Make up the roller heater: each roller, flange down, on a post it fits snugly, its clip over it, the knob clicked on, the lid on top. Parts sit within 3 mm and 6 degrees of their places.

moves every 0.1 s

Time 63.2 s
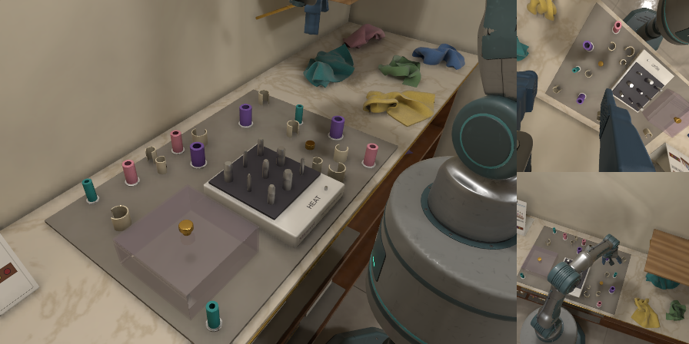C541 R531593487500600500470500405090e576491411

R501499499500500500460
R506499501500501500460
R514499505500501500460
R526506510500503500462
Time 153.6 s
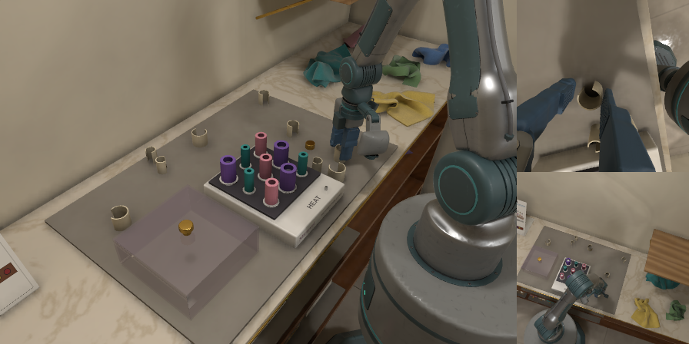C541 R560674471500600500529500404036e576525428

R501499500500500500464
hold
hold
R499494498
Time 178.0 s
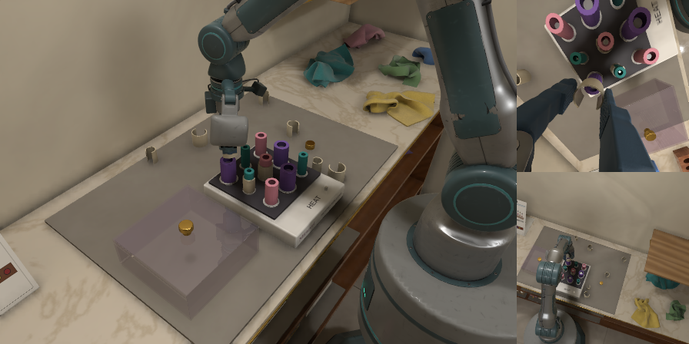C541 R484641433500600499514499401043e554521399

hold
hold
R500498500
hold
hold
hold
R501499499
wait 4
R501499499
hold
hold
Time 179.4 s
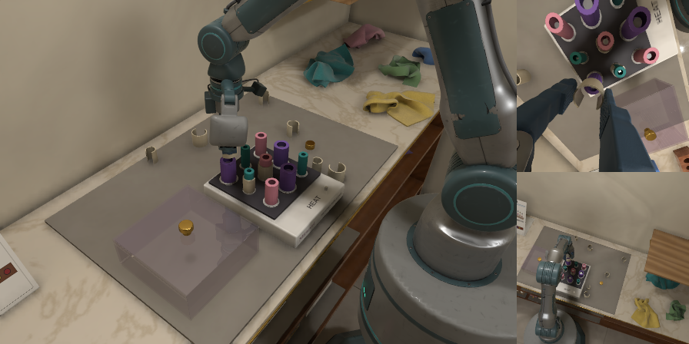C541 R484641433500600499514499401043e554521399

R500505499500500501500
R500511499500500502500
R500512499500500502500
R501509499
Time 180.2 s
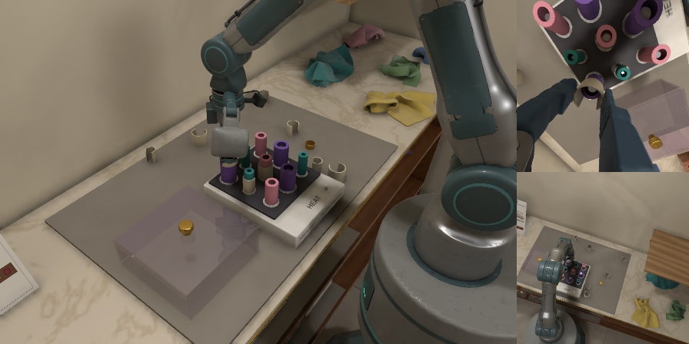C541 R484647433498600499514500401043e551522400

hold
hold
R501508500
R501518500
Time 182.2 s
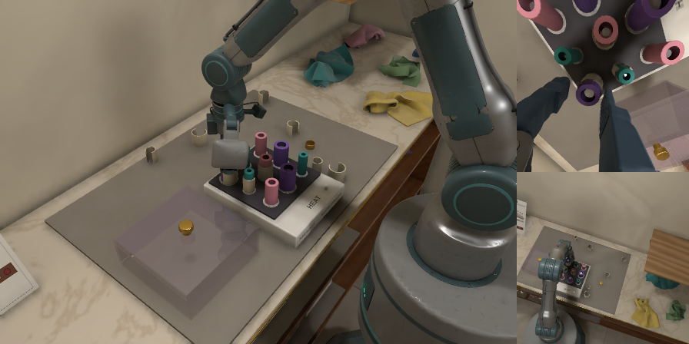C541 R484652433498600500514500401053e549524401

R476477515500496500500
R461489524500494500500
R454499529500492499500
R452505530500492499500
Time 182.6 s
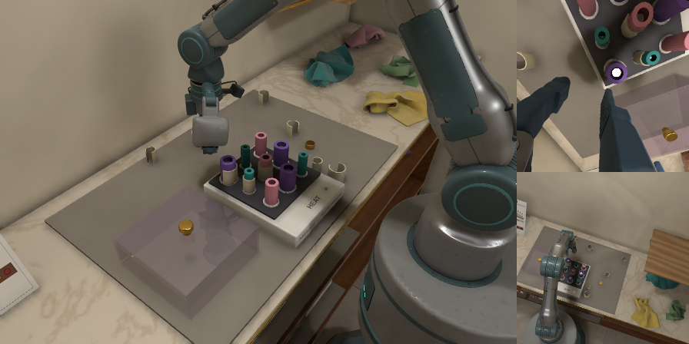C541 R470646442499600499522499402053e542529405

R452509530501491500500
R452512530501491501500
R452514530501491501500
R453517530501491500500
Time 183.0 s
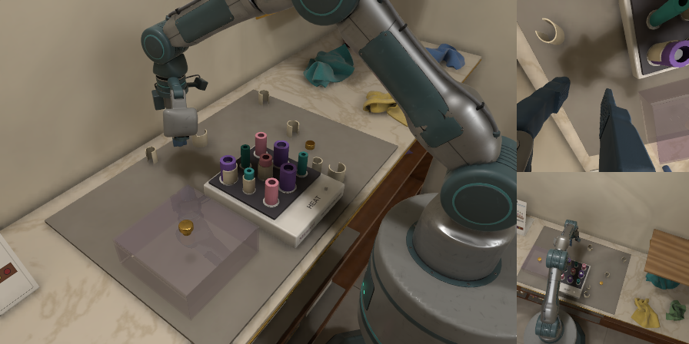C541 R450651454500600499534499406053e527546414

R454520529501492500500
R458522526501493501500
R466522521501494501500
R478520513501496501500
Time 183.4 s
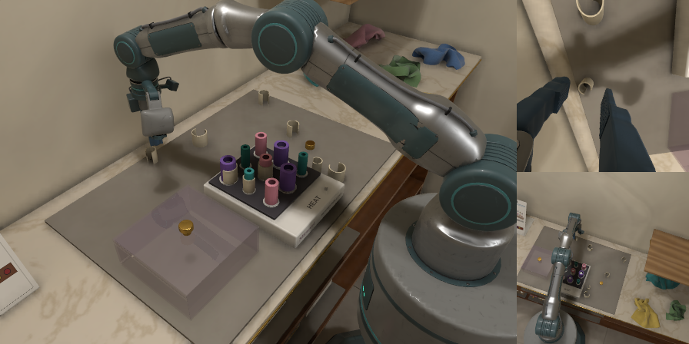C541 R433660465501600499544499410053e514570422

R489516505
R497510501
hold
R501500499
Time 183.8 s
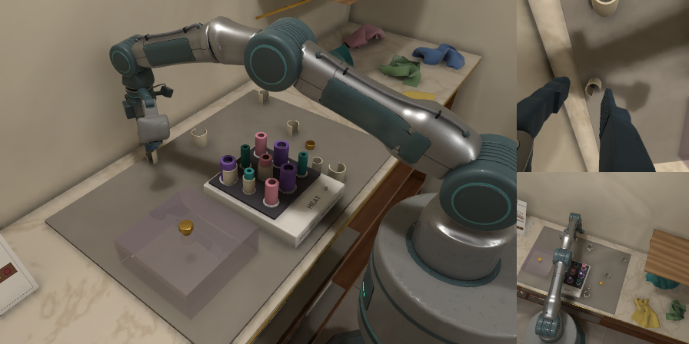C541 R430665467501600500545499411053e511577423

hold
hold
R501505499
R502511500
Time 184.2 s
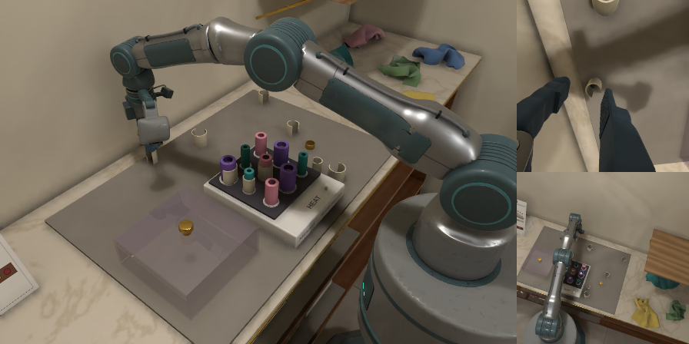C541 R430666467500600500545500411053e511577423

R502517500
R501517500
R501514499
R501508499
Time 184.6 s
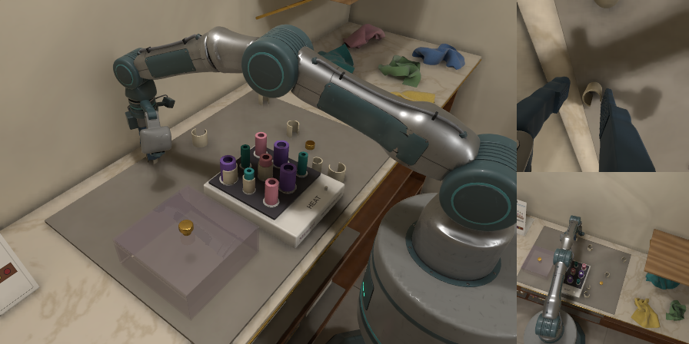C541 R430673468500600500545500411053e510580424

R501503499
hold
hold
R501498499
R501498499500500501460
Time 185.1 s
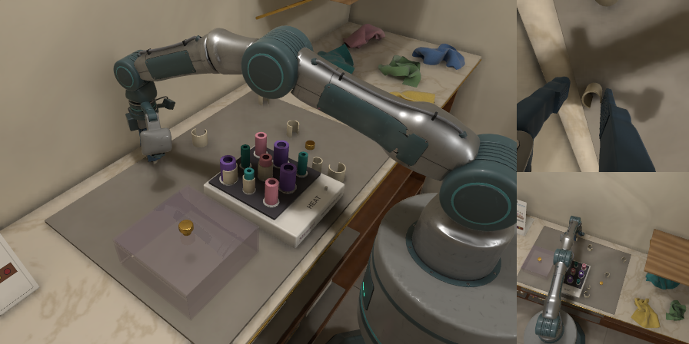C541 R430674468500600500545500411053e510581424

R501498499500500501460
R501498500501500500460
R501498500501500500466
R501499499
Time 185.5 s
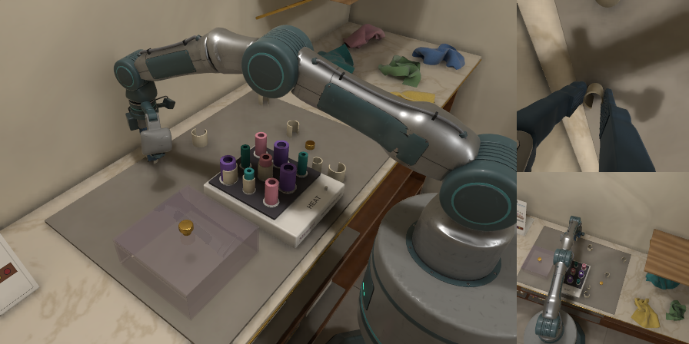C541 R430674468500600500545500411028e510581424

hold
R501497499
R503490498
R508480497
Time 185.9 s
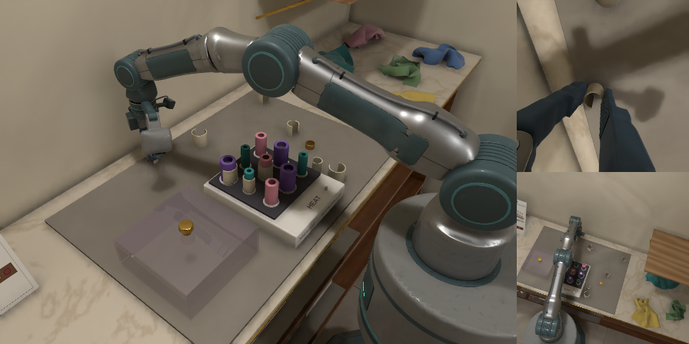C541 R430673468500600500545500411028e511580424

R520469493500499500500
R533463489
R542462487
R547465486499500499500
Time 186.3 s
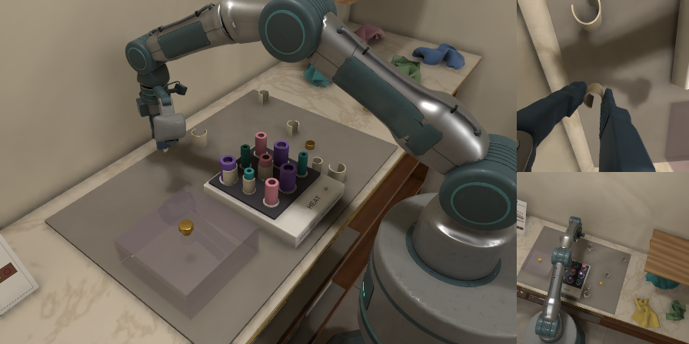C541 R441660464499600501546501411028e520559420

R549469485
R550471485
R550473484
R551474484499500498500
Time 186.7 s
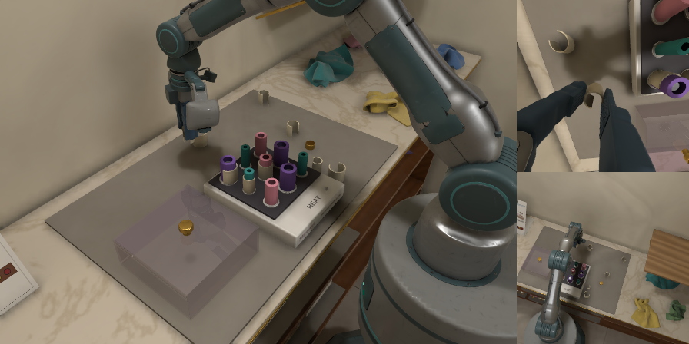C541 R461648458499600500546501411028e534539414

R552476484
R553478485
R552481484499500499500
R549484485
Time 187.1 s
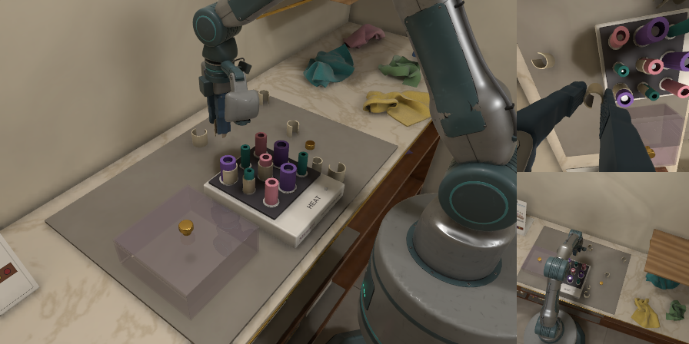C541 R482639452499600499546500411028e550525407

R540492488
R530499491
R516507495
R506510498
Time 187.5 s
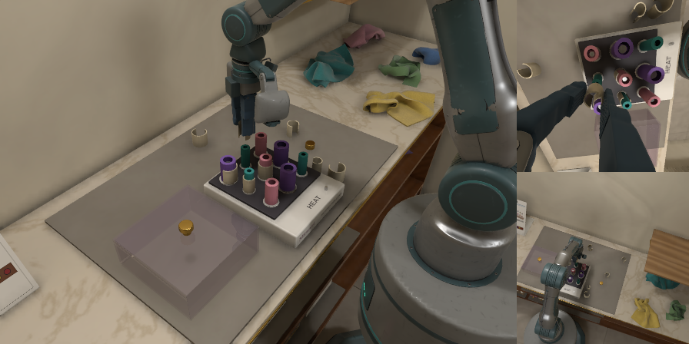C541 R494639448500600499546499411027e559520403

hold
R500502499500499500500
R501498499
hold
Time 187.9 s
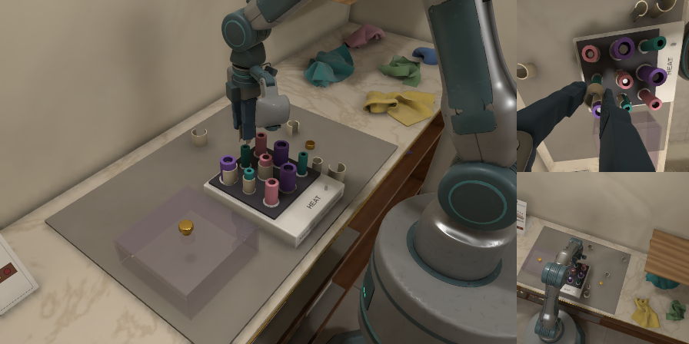C541 R494641448500600499547499412027e558520404

hold
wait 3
R501505500
R501510501
R501512500500500501500
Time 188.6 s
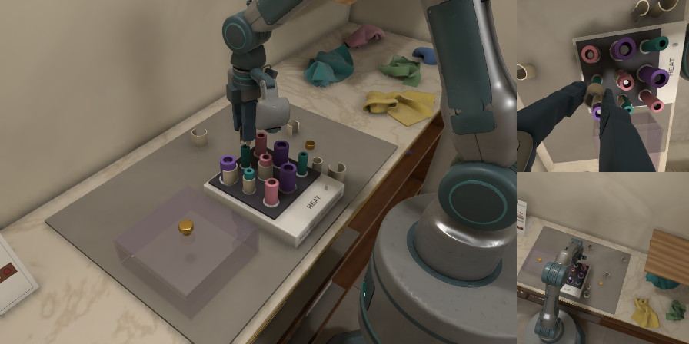C541 R494643448500600499547499412027e557521405

R501509499
R501507499
R500505499500500500500
R500503499
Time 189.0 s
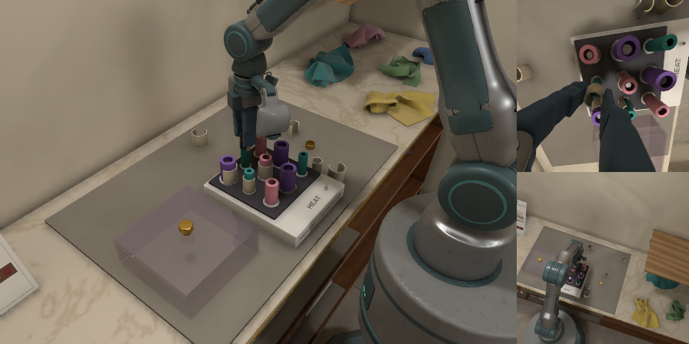C541 R495647448500600498547499412027e555522406

hold
hold
hold
R501508499
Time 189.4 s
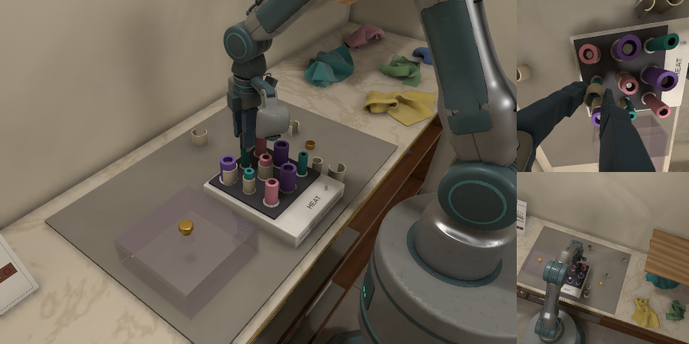C541 R494647448500600499547499412027e555522406

R501518499
R501526499
R500525500
R501520499
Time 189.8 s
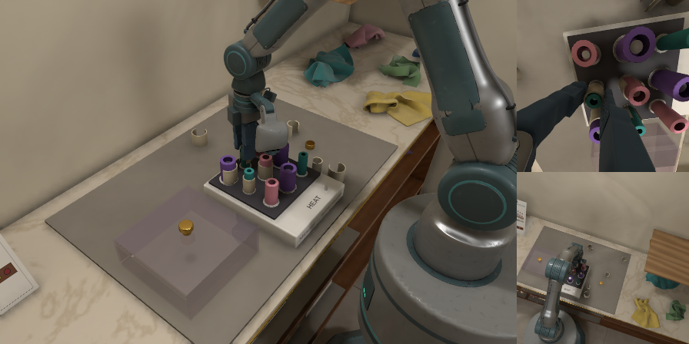C541 R494658449500600498547499412027e551526409

R501514499
hold
hold
hold
R500500499500500500528
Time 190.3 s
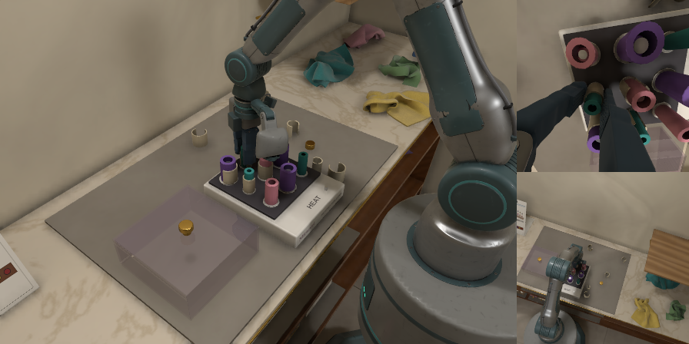C541 R495660448500600499547499412027e549527411

hold
R501500499
R501499499
hold
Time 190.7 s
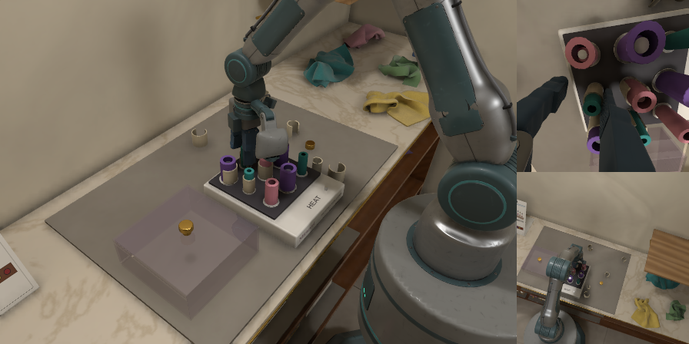C541 R495660448500600498547499412055e549527411

hold
R501497499
R501489498
R501479498
R500469499
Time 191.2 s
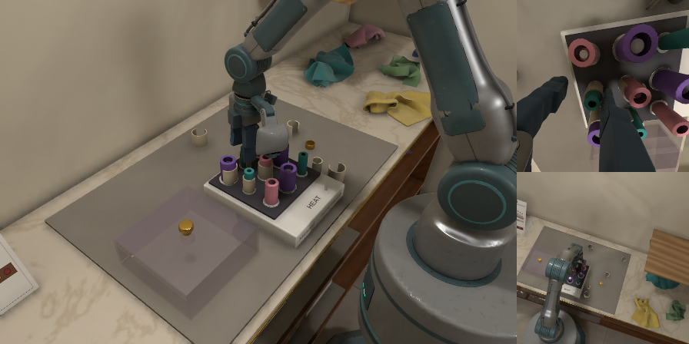C541 R495657448500600498547499412055e551525409

R497466504500499500500
R487473516500497500500
R477484528500495500500
R468497538500494500500
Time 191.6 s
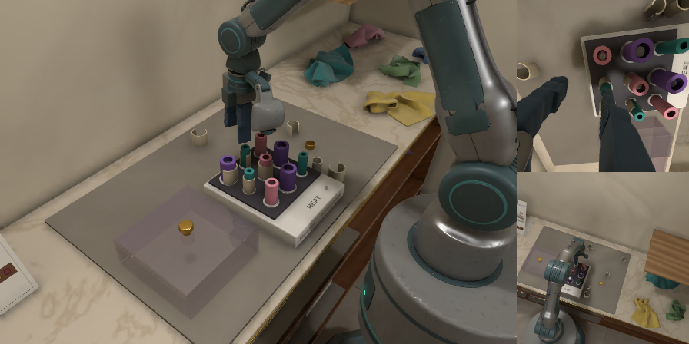C541 R490646454500600498550499414055e552525410

R465506543501493500500
R465513544501492500500
R466517543501492500500
R466520542501493501500
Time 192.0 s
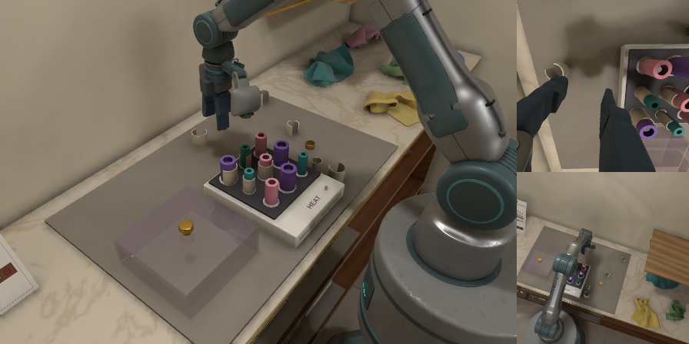C541 R475651472501600498559498420055e540538422

R468523540502493501500
R473524533502494501500
R479524525502495501500
R488520513
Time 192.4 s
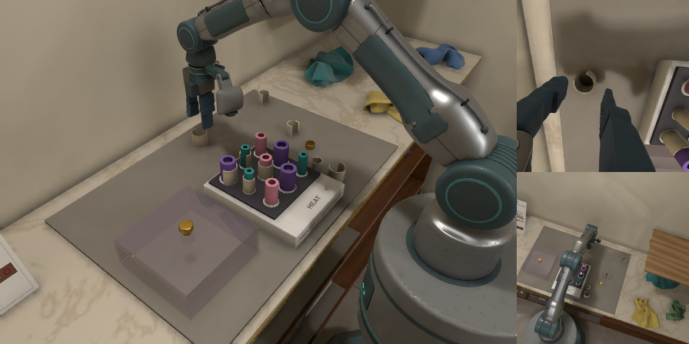C541 R464660487501600499566499425055e531555432

R496515504501499501500
R500507499
hold
hold
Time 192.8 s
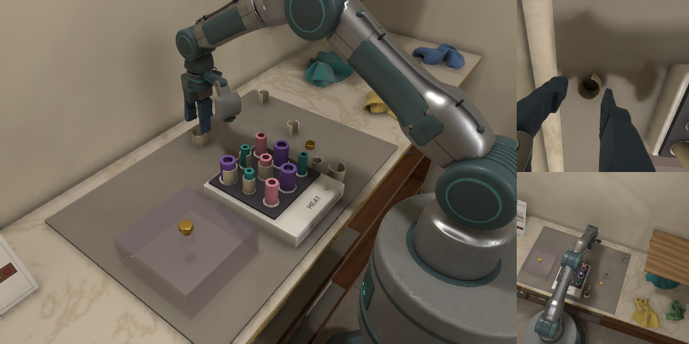C541 R463665488500600500567500426055e529558433

R500499499
R500500499
R500505499
R501511499
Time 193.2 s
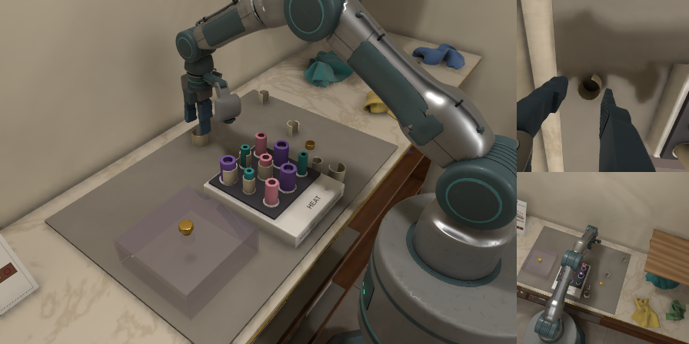C541 R463666488500600500567500426055e529558433

R500516500
R500517500
R500514500
R501509499
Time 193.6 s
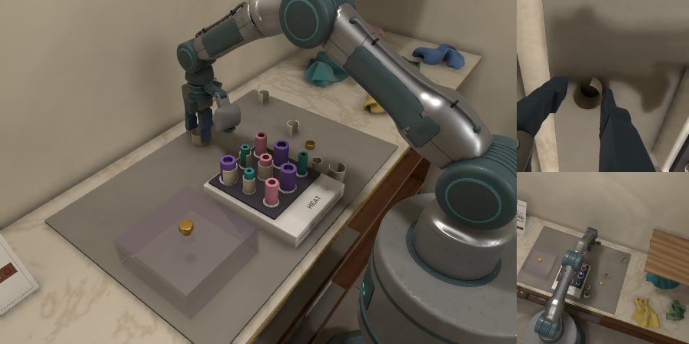C541 R462673488500600500567500426055e527562435

R501503499
hold
hold
R500499499500500500460
R500499499500500500460
